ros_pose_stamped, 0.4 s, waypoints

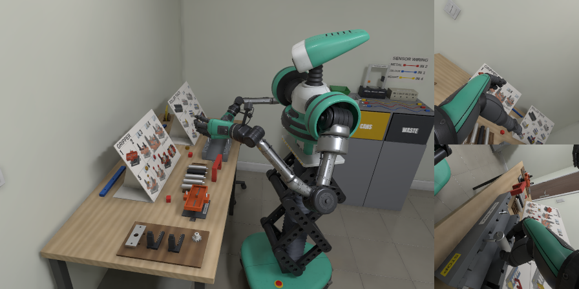R 328 -408 907, 47 -16 -87, 31 95 0, 11, tips 12 28 124, 16 64 125, 7 45 63, -10 43 56, -22 42 51. L 460 78 1226, 9 -99 -10, -100 -9 -2, 96, tips 15 12 123, 21 -106 124, 4 -106 125, -13 -107 122, -28 -104 102. Base. Camera 629 1160 1686, -16 -87 -47, -99 16 3
right_pose: {position: {x: 0.3277, y: -0.4075, z: 0.9074}, orientation: {x: 0.152, y: 0.954, z: -0.043, w: 0.255}}
right_gripper: {position: 0.0110}
right_thumb: {thumb_x: 0.0124, thumb_y: 0.0285, thumb_z: 0.1242}
right_index: {index_x: 0.0157, index_y: 0.0641, index_z: 0.1253}
right_middle: {middle_x: 0.0067, middle_y: 0.0449, middle_z: 0.0635}
right_ring: {ring_x: -0.0104, ring_y: 0.0426, ring_z: 0.0561}
right_little: {little_x: -0.0218, little_y: 0.0416, little_z: 0.0511}
left_pose: {position: {x: 0.4599, y: 0.0776, z: 1.2262}, orientation: {x: 0.542, y: -0.508, z: 0.499, w: 0.445}}
left_gripper: {position: 0.0960}
left_thumb: {thumb_x: 0.0150, thumb_y: 0.0120, thumb_z: 0.1231}
left_index: {index_x: 0.0211, index_y: -0.1056, index_z: 0.1242}
left_middle: {middle_x: 0.0040, middle_y: -0.1062, middle_z: 0.1253}
left_ring: {ring_x: -0.0126, ring_y: -0.1069, ring_z: 0.1215}
left_little: {little_x: -0.0281, little_y: -0.1044, little_z: 0.1022}
base: {forward: 0.0000, left: 0.0000, turn_left: 0.000}

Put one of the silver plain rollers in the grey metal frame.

right_pose: {position: {x: 0.3286, y: -0.4076, z: 0.8939}, orientation: {x: 0.149, y: 0.940, z: -0.051, w: 0.302}}
right_gripper: {position: 0.0000}
right_thumb: {thumb_x: 0.0130, thumb_y: 0.0349, thumb_z: 0.1229}
right_index: {index_x: 0.0164, index_y: 0.0576, index_z: 0.1238}
right_middle: {middle_x: 0.0066, middle_y: 0.0448, middle_z: 0.0633}
right_ring: {ring_x: -0.0097, ring_y: 0.0429, ring_z: 0.0559}
right_little: {little_x: -0.0212, little_y: 0.0409, little_z: 0.0514}
left_pose: {position: {x: 0.4601, y: 0.0775, z: 1.2260}, orientation: {x: 0.542, y: -0.508, z: 0.500, w: 0.445}}
